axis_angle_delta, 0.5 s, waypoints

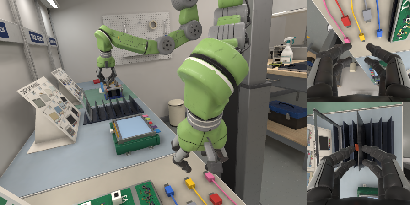R 549 -258 208, 13 -43 -89, -99 -9 -10, 15, tips 18 -16 147, 18 15 147, -18 16 147, -18 -16 147. L 339 459 99, -9 -44 -90, 98 -21 0, 31, tips 18 23 146, 18 -23 146, -18 -23 146, -18 22 146. Base. Camera 494 805 371, -18 -94 -30, -97 22 -10

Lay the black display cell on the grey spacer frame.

right position: 1.6 -3.9 -4.1; rotation: 0.09 0.99 0.11 5.1; gripper: 1.5; thumb: 0.0 0.0 0.0; index: 0.0 0.0 0.0; middle: 0.0 0.0 0.0; ring: 0.0 0.0 0.0
left position: 0.0 0.0 0.0; gripper: 3.1; thumb: 0.0 0.0 0.0; index: 0.0 0.0 0.0; middle: 0.0 0.0 0.0; ring: 0.0 0.0 0.0
base: 0.0 0.0 0.0
